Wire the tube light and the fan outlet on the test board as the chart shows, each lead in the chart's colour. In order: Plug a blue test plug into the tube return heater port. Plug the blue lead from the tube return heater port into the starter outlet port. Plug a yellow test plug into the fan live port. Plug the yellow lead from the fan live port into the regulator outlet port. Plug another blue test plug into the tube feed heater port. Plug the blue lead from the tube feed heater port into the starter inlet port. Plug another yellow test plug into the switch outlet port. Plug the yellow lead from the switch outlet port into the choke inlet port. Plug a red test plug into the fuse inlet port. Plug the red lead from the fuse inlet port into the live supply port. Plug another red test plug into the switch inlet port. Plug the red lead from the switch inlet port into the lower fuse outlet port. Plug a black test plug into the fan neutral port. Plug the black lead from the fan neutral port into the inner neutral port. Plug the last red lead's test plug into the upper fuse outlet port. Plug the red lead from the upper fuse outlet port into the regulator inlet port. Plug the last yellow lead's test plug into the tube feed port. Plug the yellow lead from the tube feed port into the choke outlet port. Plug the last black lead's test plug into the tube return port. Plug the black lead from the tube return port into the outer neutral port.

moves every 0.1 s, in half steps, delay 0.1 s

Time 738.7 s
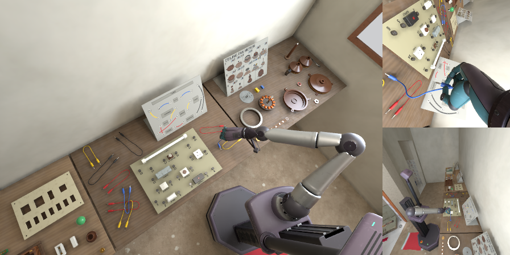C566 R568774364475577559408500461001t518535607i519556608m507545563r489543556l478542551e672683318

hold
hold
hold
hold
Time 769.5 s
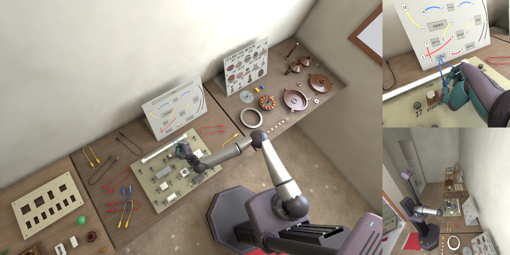C566 R498818347435576507512502599002t518533607i520555608m506545563r490543556l478542550e606745345

hold
hold
R503498501
R505498502
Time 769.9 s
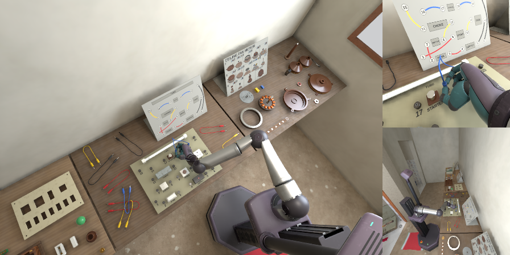C566 R498818347435576507513502599002t518533607i520555608m506545563r490543556l478542550e606745345

hold
R505500502
R503502501
R502504499
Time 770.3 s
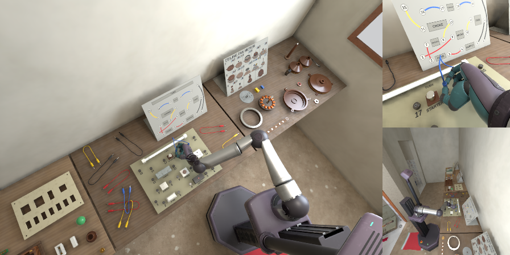C566 R499818347435576507513502599002t518533607i520555608m506545563r490543556l478542550e606745345

R502506499
R502506499
hold
R502504499t499505496i501491495
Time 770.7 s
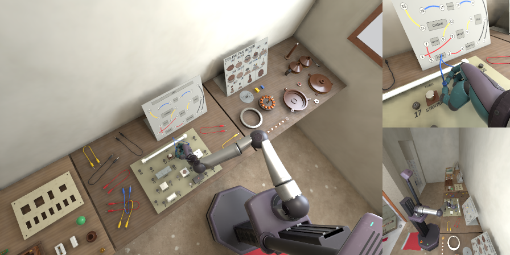C566 R499819347435576507512502599002t519533607i520555608m506545563r490543556l478542550e606746345

Rt499507496i501490495
Rt499508495i501489493
Rt500510494i501488492
Rt500511493i501487491
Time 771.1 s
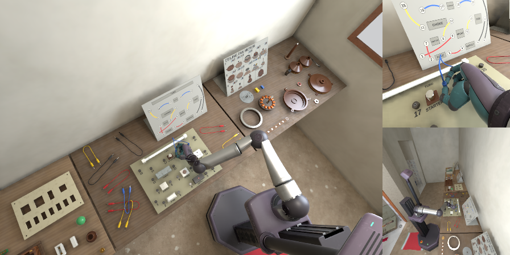C566 R499819347435576507512502599001t519533607i521554608m506545563r490543556l478542550e606746345

Rt500512493i502486491
hold
hold
R504500498t501516489i504483488
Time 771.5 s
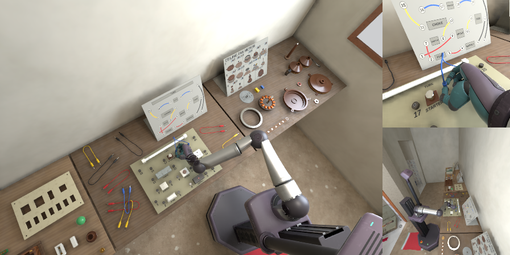C566 R498820347435576507513502599001t519533607i519554608m506545563r490543556l478542550e606746345

R504498498t501517489i504482487
R506498498
R504500498
R504502498t500514491i503485490
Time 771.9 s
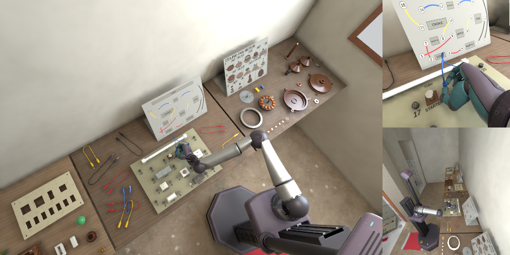C566 R499820347435576507513502599001t519533607i519554608m506545563r490543556l478542550e606746345

R502504499t499510494i502488493m500501499r500501499
R502506499t499509494i502489494
R502506499t499511493i502488492
R502506499t499513492i502486491m500499500
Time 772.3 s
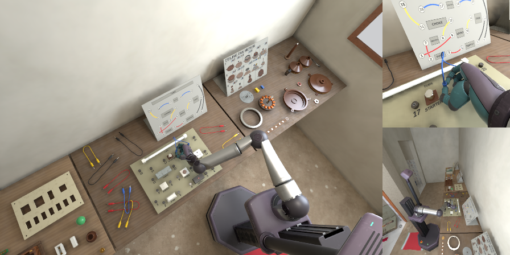C566 R499820347435576507512502599002t519533607i519554608m506546562r490544555l478542550e606746345

R504508498t500515490i503484489
R504508498t500516489i503483488
R504510498t500517488i503482487
R502510499
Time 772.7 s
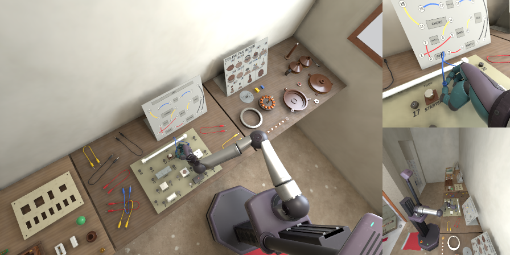C566 R499821347435575507512502599001t519533607i519554608m506545562r490544555l478542550e606747345

R502512499
R502512499
R502514499
R502512499
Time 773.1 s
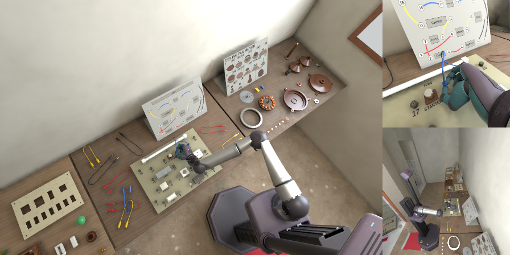C566 R499822347435575507513502599001t519534607i519554608m506545562r490544555l478542550e605747345

hold
R502512499i503483488
hold
hold
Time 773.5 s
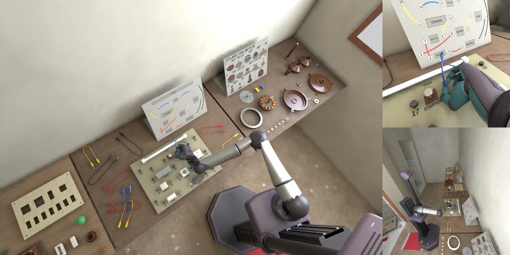C566 R499822347435575507512502599001t519534607i519554608m506545562r490544555l478542550e605748345

hold
R502508499t500511494i502489494
R504504498t500502499i500498499
R502502499t500498500i500501500
R502498499t500496500i500504500
R506494498t499493500i500509500m500500502r500499501l500499501
R510490498i499509500m500499506r500496503l501497503
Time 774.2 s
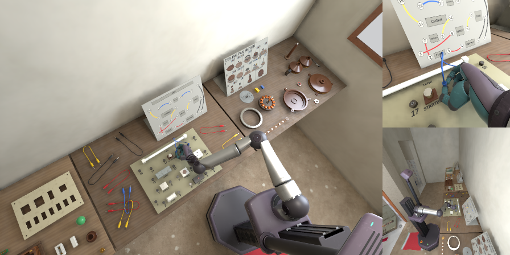C566 R499822347435576507513502599004t519532607i519556608m506545562r490544555l478542550e605747345

R518482497t499499500i499506500m500499509r500497506l500499504
R525474498t499503500i499501500m500498508r500498507l501498505
R530460498m500500506r500500506l501500506
R532450497r500500504e532470513
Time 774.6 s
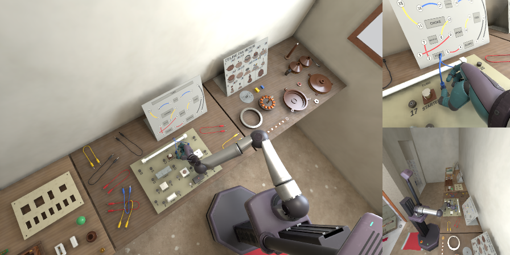C566 R502819347435576507513502599010t518529607i518564608m506543571r490540562l478539555e608744346

R529442496
R524442496m500500501r500500502l500500501
R518458497l500500501
hold
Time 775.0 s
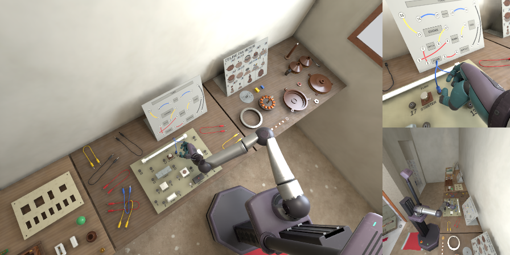C566 R506811347435576507513502599008t518530607i518564608m506543574r490540565l479539559e613739348

hold
hold
hold
R516492502499496494500
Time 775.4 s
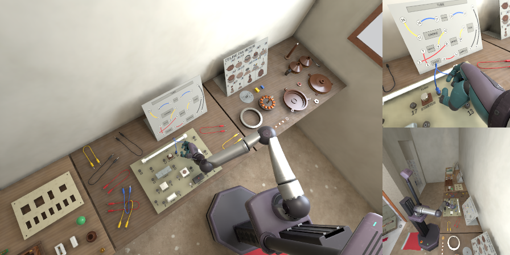C566 R507809346435576507513502599008t518530607i518564608m506543574r490540566l478539560e613738348

R529484503498494486500e523476503
R549476507499488477500
R562470508499486468500
R572468511499484463500
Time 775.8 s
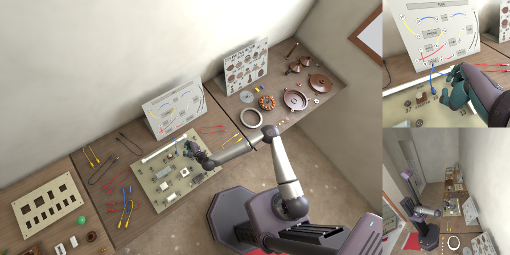C566 R513806347443582503508501600008t518530607i518564608m506543574r490540566l478539560e618732348

R577470508501482461500
R580474509500482459500e544436496
R581478511502482458500
R581480511502482460500
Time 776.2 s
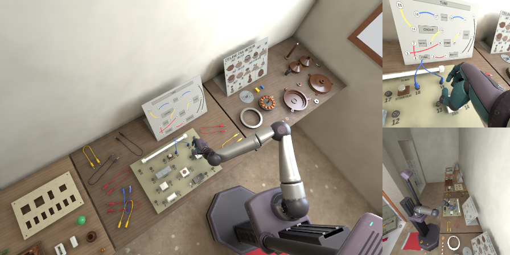C566 R525803349461592499499501600008t518530607i518564608m506543574r490540566l478539560e624723348

R582484513502482460500
R582484515504482459500
R581486516504482459500e533456486
R580490518507482460500
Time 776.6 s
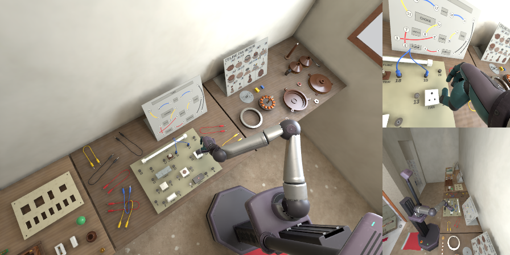C566 R539800351483599498489500599008t518530607i518564608m506543574r490540566l478539560e630713346

R580496520507482460500
R582498524508482462500
R583502525509482461500
R582504524509482461500e519476488
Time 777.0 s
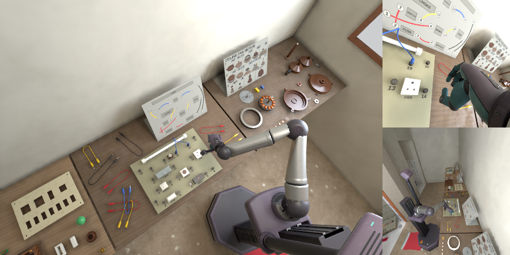C566 R553800355506600501478500598008t518530607i518564608m506543574r490540566l478539560e635707343

R582508524511482460500
R582514524512482462500
R584518527512482462500
R586522528513482464500e509490496
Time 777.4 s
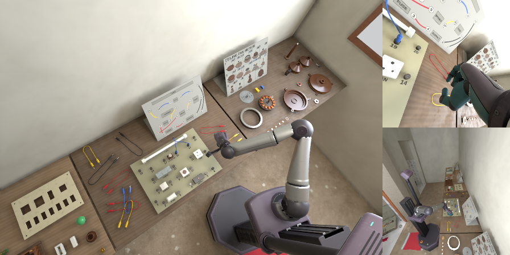C566 R569802360529595510467500594008t518530607i518564608m506543574r490540566l478539560e638702341

R587526530515482463500
R589530529516480465500
R586534528517480464500
R588536528517480464500e498512505
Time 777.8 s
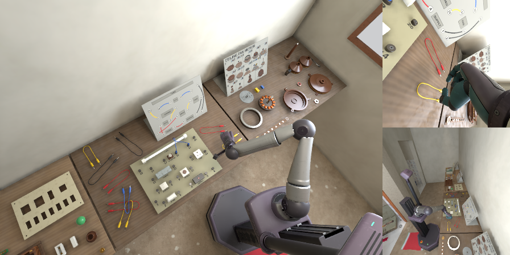C566 R584807366546586522457500590008t518530607i518564608m506543574r490540566l478539560e639701341

R587542526520480465500
R589546529520482465500
R587550530521482467500e494536518
R580548529520482470500
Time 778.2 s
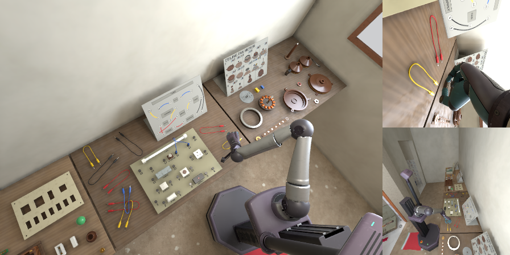C566 R599814371559572537447500585008t518530607i518564608m506543574r490540566l478539560e638705343

R571544524518484475500
R556534519514488481500
R540524513510492487500
R525514509
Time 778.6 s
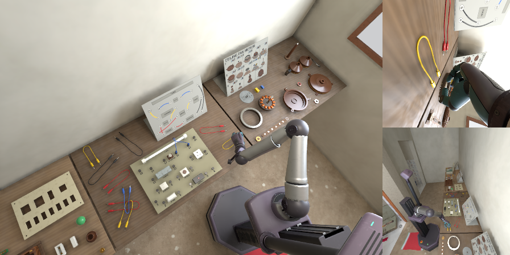C566 R609820375564561547441500581008t518530607i518564608m506543574r490540566l478539560e637710345

R512506503503498497500
hold
hold
hold
R501504497
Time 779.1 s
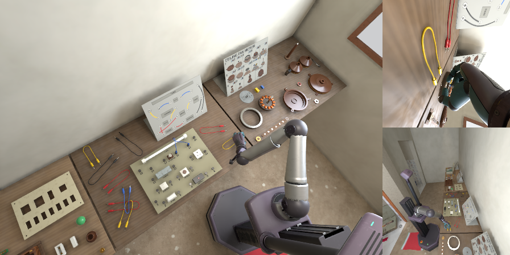C566 R610820376565559549440500580008t518530607i518564608m506543574r490540566l478539560e637711345

R502510499
R501516497
R501522497
R503526497e497530512
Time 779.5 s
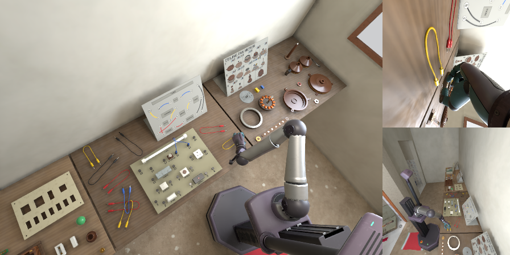C566 R610823376565559548440500580008t518530607i518564608m506543574r490540566l478539560e636713346

R503528497
R503526497
R501524497
R500516500
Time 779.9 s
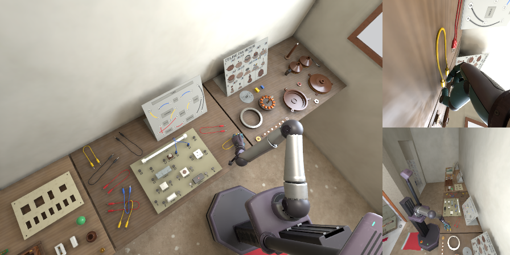C566 R610827376565559548440500580008t518530607i518564608m506543574r490540566l478539560e635718348

R500512500
hold
hold
hold
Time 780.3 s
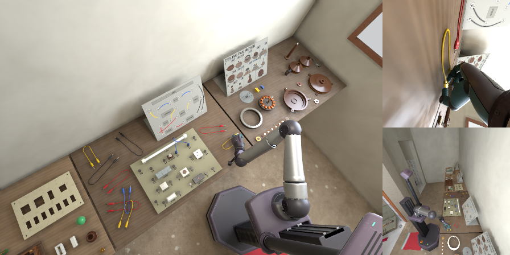C566 R610829376564559549440500580008t518530607i518563607m506543574r490540566l478539560e635719348

R502500499
hold
hold
hold
hold
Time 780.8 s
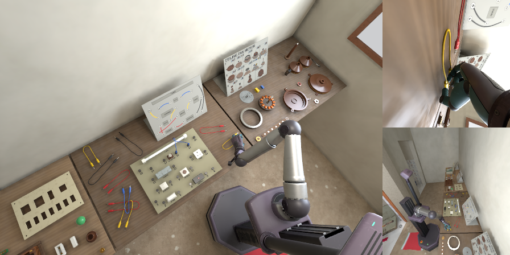C566 R610829376565559548440500580008t517530607i518563607m506543574r490540566l478539560e635719348

R502500499t500500499
hold
R502502499
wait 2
Rt500500501
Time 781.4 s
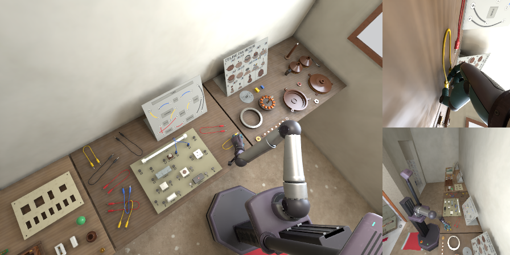C566 R610829376564559549440500580008t517530606i518563607m506543574r490540566l478539560e635719348

R502500499t500504501i500495501
hold
Rt501504500i501495500
Rt501503500i501494500
Rt500502500
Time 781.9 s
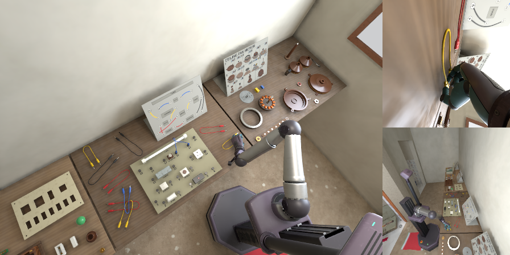C566 R610829376564559549440500580002t517534607i518559608m506543574r490540566l478539560e635719348

R502500499t500498499i500499499
R502502499t500500498i500497497m500500499r500500499l500500499
Rt501502498i501497497m500500497r500500497l501500497
Rt501504498i501496498
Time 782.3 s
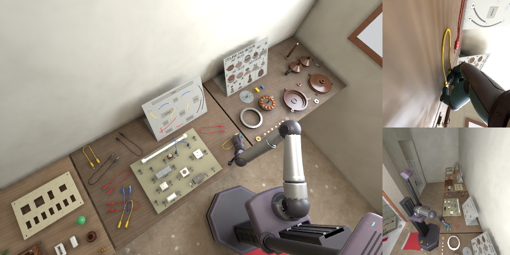C566 R610829376565559548440500580002t517533606i518557608m506543573r490540566l478539559e635719348

Rm500500497r500500497
Rt500503499m500500497r500500497l500500498
Rm500500497l500500498
Rm500500497r500500497l500500498
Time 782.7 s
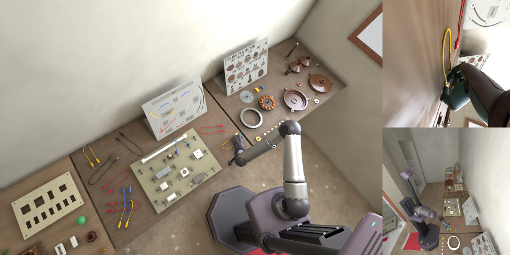C566 R610829376565559548440500580001t518534606i519557608m507543569r490540561l479539555e635719348

Rm500500497r500501497l500501498
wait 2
R501496497m500501498r500501499l500501499
R501492497
R501484497
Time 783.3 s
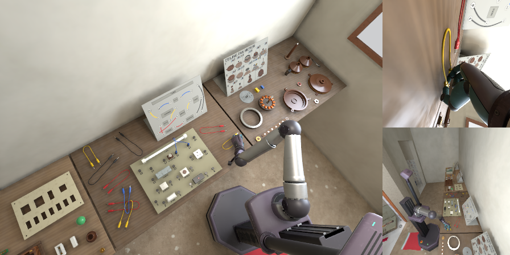C566 R610829376565559548440500580001t517534606i519557608m507544565r490541558l478541553e635719348

R501480497t500502499i500497499
R501476497t500501500m500500502r500500501l501499501
R501478497m500500503
R502482499r500500502
